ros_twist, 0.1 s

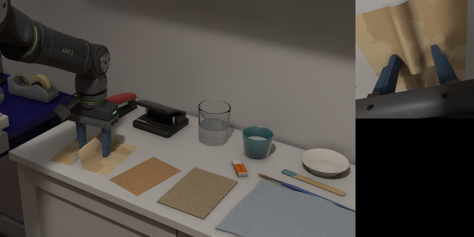R 710 127 13, 0 0 -100, -17 99 0, 52. Camera -152 -638 666, 76 47 -45, 54 -84 3

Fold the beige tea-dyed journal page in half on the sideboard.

twist: {linear: {x: 0.000, y: 0.000, z: 0.000}, angular: {x: 0.00, y: 0.00, z: 0.00}}
gripper: {position: 0.047}
